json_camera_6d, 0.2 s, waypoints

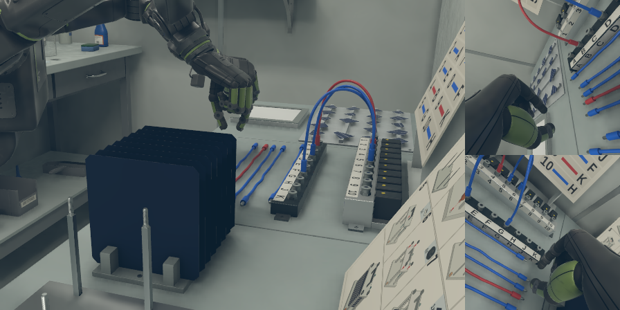R -1 -61 984, 1 97 26, 96 7 -29, 8, tips 15 30 124, 15 63 126, 6 43 74, -10 40 66, -21 39 60. L 31 -137 1288, 17 61 78, -98 16 8, 8, tips 15 -31 124, 15 -64 125, 6 -43 74, -10 -40 66, -21 -39 59. Base. Camera 391, 2 -95 -31
{"right": {"position": [-0.001, -0.061, 0.984], "rotation": [0.295, -0.252, 0.922, 0.956, 0.069, -0.287], "gripper": 0.008, "thumb": [0.015, 0.030, 0.124], "index": [0.015, 0.063, 0.126], "middle": [0.006, 0.043, 0.074], "ring": [-0.010, 0.040, 0.066], "little": [-0.021, 0.039, 0.060]}, "left": {"position": [0.031, -0.137, 1.288], "rotation": [0.074, 0.777, -0.625, -0.983, 0.161, 0.084], "gripper": 0.008, "thumb": [0.015, -0.031, 0.124], "index": [0.015, -0.064, 0.125], "middle": [0.006, -0.043, 0.074], "ring": [-0.010, -0.040, 0.066], "little": [-0.021, -0.039, 0.059]}, "base": [0.000, 0.000, 0.000]}

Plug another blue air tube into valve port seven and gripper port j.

{"right": {"position": [-0.054, -0.056, 0.998], "rotation": [0.283, -0.139, 0.949, 0.958, 0.084, -0.273], "gripper": 0.008, "thumb": [0.015, 0.031, 0.124], "index": [0.015, 0.063, 0.126], "middle": [0.006, 0.043, 0.074], "ring": [-0.010, 0.040, 0.066], "little": [-0.021, 0.039, 0.059]}, "left": {"position": [0.014, -0.122, 1.316], "rotation": [-0.072, 0.880, -0.470, -0.980, 0.024, 0.195], "gripper": 0.007, "thumb": [0.016, -0.031, 0.123], "index": [0.015, -0.064, 0.125], "middle": [0.007, -0.043, 0.073], "ring": [-0.010, -0.040, 0.066], "little": [-0.021, -0.039, 0.059]}, "base": [0.000, 0.000, 0.000]}
